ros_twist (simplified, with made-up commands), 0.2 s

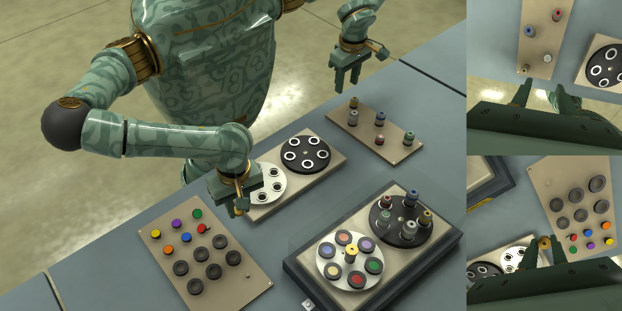R 450 -210 963, 1 -1 -100, -20 -98 0, 25. L 316 261 985, -1 0 -100, 0 -100 0, 47. Camera 936 -494 1764, -58 34 -74, 58 81 -8

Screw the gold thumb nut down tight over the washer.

right_twist: {linear: {x: -0.109, y: 0.146, z: 0.012}, angular: {x: -0.02, y: 0.00, z: 0.26}}
right_gripper: {position: 0.018}
left_twist: {linear: {x: 0.000, y: 0.000, z: 0.000}, angular: {x: 0.00, y: 0.00, z: 0.00}}
left_gripper: {position: 0.047}
